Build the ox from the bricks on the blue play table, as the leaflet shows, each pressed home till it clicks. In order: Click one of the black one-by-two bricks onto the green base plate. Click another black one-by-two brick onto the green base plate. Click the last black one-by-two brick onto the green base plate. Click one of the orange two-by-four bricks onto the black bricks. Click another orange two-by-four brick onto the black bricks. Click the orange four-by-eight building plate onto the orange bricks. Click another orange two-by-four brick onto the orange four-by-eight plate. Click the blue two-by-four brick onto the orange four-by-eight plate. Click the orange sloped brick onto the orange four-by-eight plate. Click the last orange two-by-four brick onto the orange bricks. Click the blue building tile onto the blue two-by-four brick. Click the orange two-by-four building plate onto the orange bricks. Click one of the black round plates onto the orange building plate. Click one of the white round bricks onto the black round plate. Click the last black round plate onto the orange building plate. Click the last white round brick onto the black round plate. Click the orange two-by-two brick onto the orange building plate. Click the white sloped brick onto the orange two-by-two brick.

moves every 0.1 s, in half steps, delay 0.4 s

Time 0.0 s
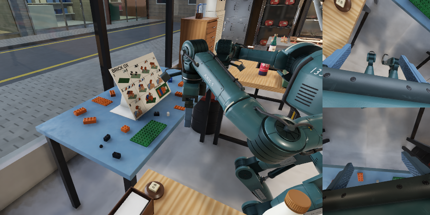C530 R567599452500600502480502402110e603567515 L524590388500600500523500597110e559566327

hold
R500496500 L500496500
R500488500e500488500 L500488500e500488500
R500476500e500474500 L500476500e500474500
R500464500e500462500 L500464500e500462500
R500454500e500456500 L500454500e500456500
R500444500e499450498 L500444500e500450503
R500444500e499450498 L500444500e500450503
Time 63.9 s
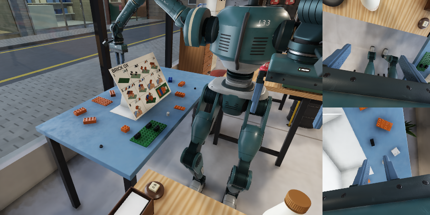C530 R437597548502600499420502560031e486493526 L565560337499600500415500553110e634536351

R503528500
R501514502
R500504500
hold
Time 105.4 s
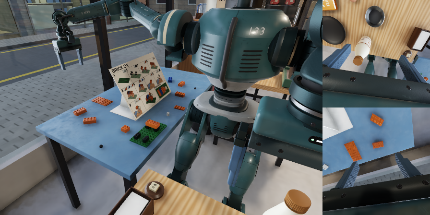C530 R392574477501600502440503420084e464509495 L536560289500600500415500553110e605537303

hold
hold
R497514502
R494530505
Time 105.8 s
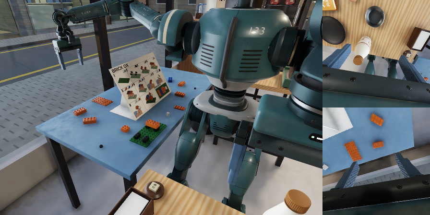C530 R392573478501600502440502420084e464509495 L536560289500600500415500553110e605537303

R488550507
R482566509
R480580510
R479586512
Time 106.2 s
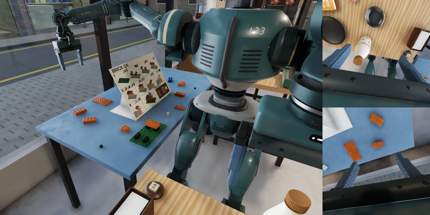C530 R391576478501600502440502420084e463510495 L536560289500600500415500553110e605537303

R480588513
R483588514
R489590511
R492590506
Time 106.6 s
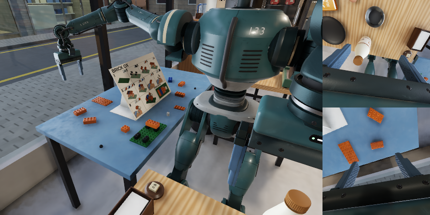C530 R387592480501600502440502420084e457516492 L536560289499600500415500553110e605537303

R494592502
R497590500
R500580500
R500566500
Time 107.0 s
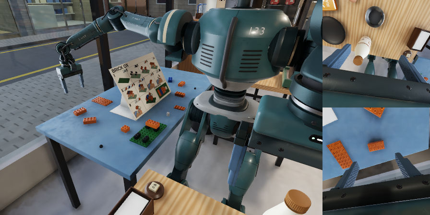C530 R385611483501600502440502420084e451525487 L536560289499600500415500553110e605537303

R500546500
R501530502
R500514503
hold
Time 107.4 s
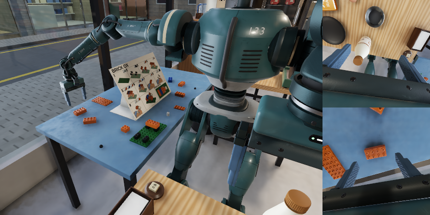C530 R384628482501600502440502420084e446533480 L536560289499600500415500553110e605537303

hold
hold
R498506501500502500503
R497514502500502500492
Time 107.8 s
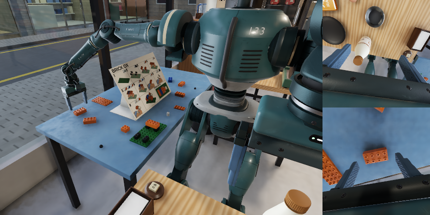C530 R384632483501600502440502420084e445536478 L536560289500600500415500553110e605537303

R498528504
R499536506498502501500
R499538506
R500532503501500502500
R500524500
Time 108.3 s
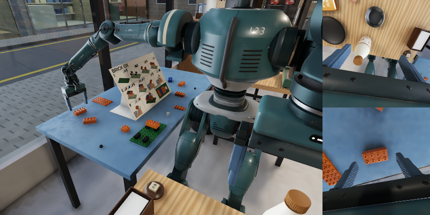C530 R384634483501600502439502421085e444537477 L536560289500600500415500553110e605537303

R500516500
R500508503
hold
R500500500
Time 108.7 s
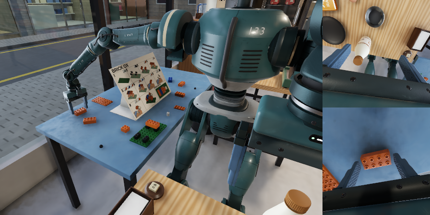C530 R384642484500600502439502421076e442544473 L536560289500600500415500553110e605537303

hold
R500500500500500500460
R500500500500500500460
R500500500500500500460
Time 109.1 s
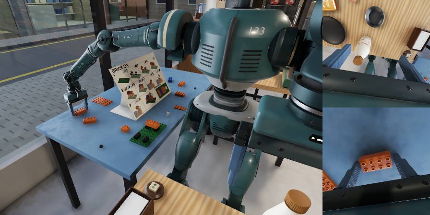C530 R384643484500600502439502421076e442545472 L536560289500600500415500553110e605537303

R500500500500500500460
R500500500500500500490
R500500500500500500490
R500500500500500500490
hold
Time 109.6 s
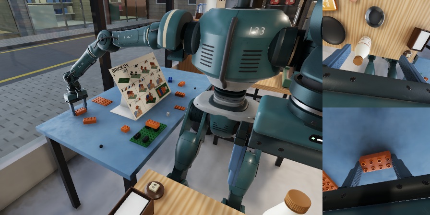C530 R384643484500600502439502421063e442545472 L536560289500600500415500553110e605537303

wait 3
R500486500
R499468498
R500442497500502500500
R505428491499504498500
R519428472500510497500
R535438447500518497500
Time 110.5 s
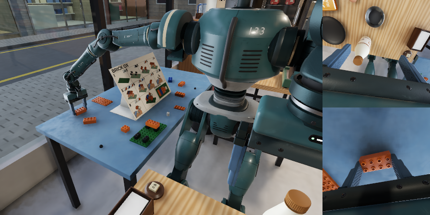C530 R384641484500600502439502421063e442544472 L536560289500600500415500553110e605537303

R544458430500524500500e531454539
R551478422500528500500
R554490417499530498500
R554494417499532498500
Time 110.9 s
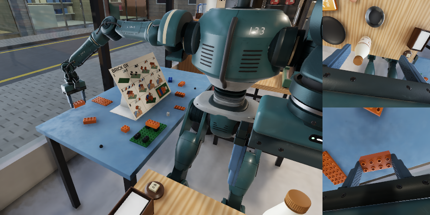C530 R387626478501600502433503426063e448529483 L536560289500600500415500553110e605537303

R554492417500532500500
R553492415500530500500e502496503
R553492418499530498500
R553494418499532498500
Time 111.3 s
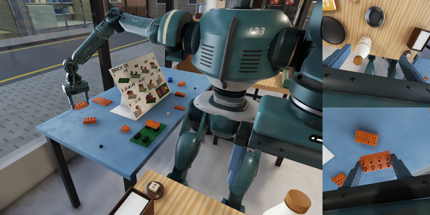C530 R397623463501600502421502439063e451525486 L536560289500600500415500553110e605537303

R556494418500532500500
R556492418500530500500
R558492422499532498500
R563494428499534498500
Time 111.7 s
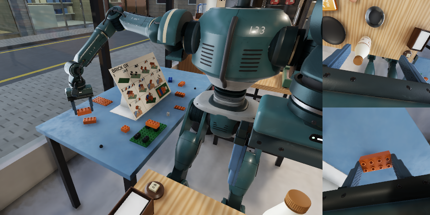C530 R410621444502600502408502461063e451523486 L536560289500600500415500553110e605536303

R572498436500536500500
R578504444500536500500
R580506450500538500500
R581508454500538500500
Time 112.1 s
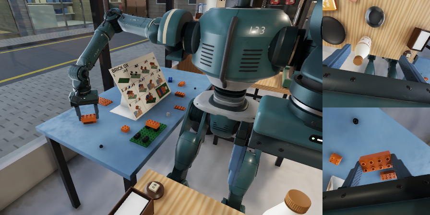C530 R420619429502600501402502480063e449525484 L536560289500600500415500553110e605536303

R581508457499538498500
R580508456499538498500
R581510454502540499500
R580510456502538499500
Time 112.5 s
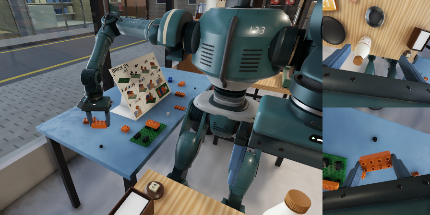C530 R439620416502600501400502509063e446529480 L536560289500600500415500553110e605536303

R572508462500534500500
R559506472500528500500
R542504480500520500500
R527502486499512498500
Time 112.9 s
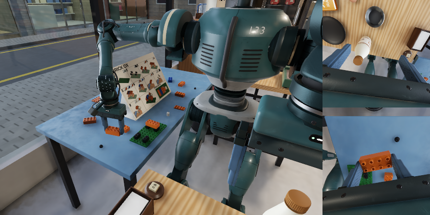C530 R456622407503600500407502536063e442538473 L536560289500600500415500553110e605536303

R514502492500506500500
hold
R500500500
hold
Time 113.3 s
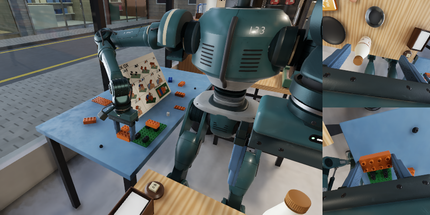C530 R465623402502600500413502549063e440543468 L536560289500600500415500553110e605536303

hold
hold
B495500500
B483500500
B467500500
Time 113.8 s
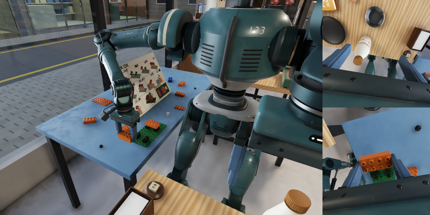C530 R466623402502600500414502551063e440545467 L536560289500600500415500553110e605536303

B455499500
B451499500
B457499499
B472500499
B489500500
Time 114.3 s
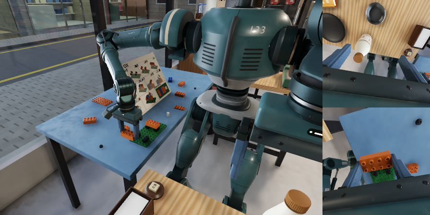C530 R471623409502600500414502551063e446545477 L540560296500600500415500553110e610536313

hold
hold
hold
hold
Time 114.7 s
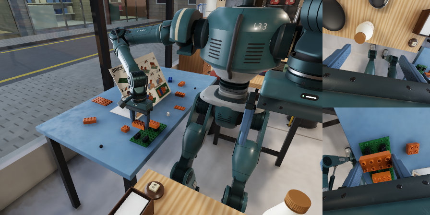C530 R478623423502600499414502551063e452544488 L548559311499600499416500554110e616536324

hold
R503512500
R506524501
R506538501
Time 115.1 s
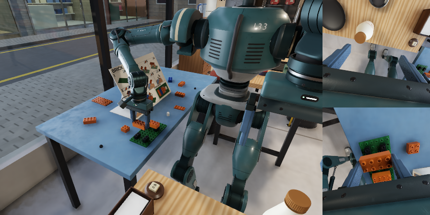C530 R478623423502600500414502551063e452545488 L548560310500600500415500553110e617536324

R503546500
R500540500501500502500
R500528500
R500514500
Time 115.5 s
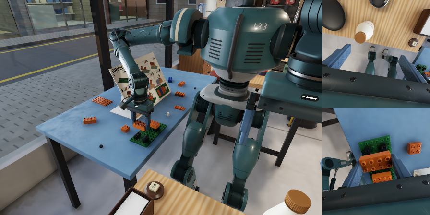C530 R479626423502600500414502551063e452547487 L548560310500600500416500554110e617536324

hold
hold
hold
R497500500
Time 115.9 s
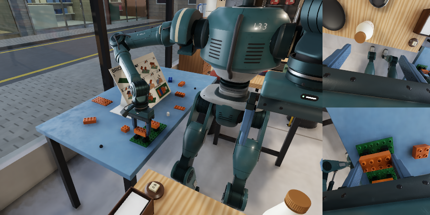C530 R479634423502600500414501551063e452550485 L548560310500600500416500554110e617536324

R496502498
R496504498
R499504498
R500504500
R500504500
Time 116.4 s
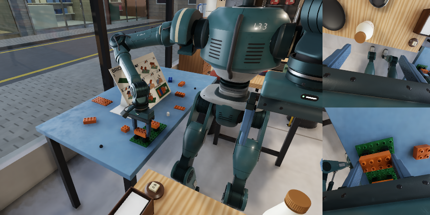C530 R479634423502600500414501551063e452550485 L548560310500600500416500554110e617536324

hold
R500502500
hold
hold
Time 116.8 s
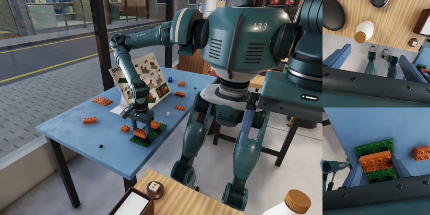C530 R478635423502600500414501551063e452551485 L548560310500600500416500554110e617536324

hold
hold
R500502500
hold
R500502500
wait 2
R500502500
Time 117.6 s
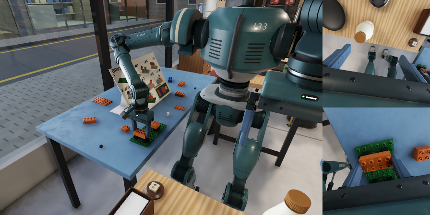C530 R478636423502600500414501551063e452551485 L548560310500600500416500554110e617536324

hold
R500502500
R500504500
R500506500
R500508500
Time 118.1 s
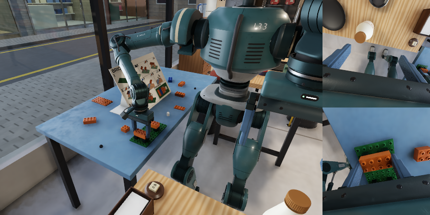C530 R478636423502600500414501551063e452551485 L548560310500600500416500554110e617536324

R500510500
R500514500
R500516500
R500514500
R500516500
hold
R500518500
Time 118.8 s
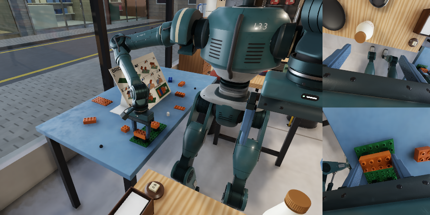C530 R478637423502600500414501551063e452552484 L548560310499600500416500554110e617536324

hold
hold
R500514500
R500512500
R500508500
R500506500
R500502500
R500500500
R500496500
R500494500
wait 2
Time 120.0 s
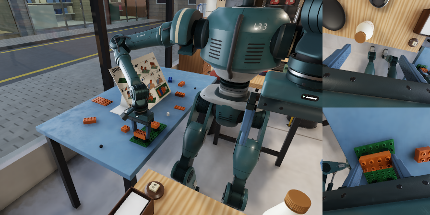C530 R478637423502600500414501551063e452552484 L548560310500600500416500553110e617537324

hold
R500502500
R500504500500502500515
R500504500
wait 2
